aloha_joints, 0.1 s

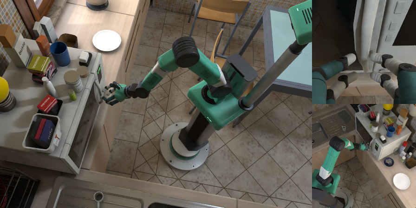R joints 24 35 120 33 -32 73, 582 -315 191, 57 -57 -58, -71 -71 0, 24, tips 18 -21 146, 18 19 145, -18 19 145, -18 -19 145. Torso joints 905. Camera 833 315 1368, -34 -33 -88, -81 58 10
[0.425, 0.604, 2.097, 0.578, -0.553, 1.277, 0.19, 0.018, -0.021, 0.146, 0.018, 0.019, 0.145, -0.018, 0.019, 0.145, -0.018, -0.019, 0.145, 0.905]

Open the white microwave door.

[0.438, 0.657, 2.049, 0.546, -0.564, 1.300, 0.25, 0.018, -0.024, 0.147, 0.018, 0.024, 0.147, -0.018, 0.024, 0.147, -0.018, -0.024, 0.147, 0.905]
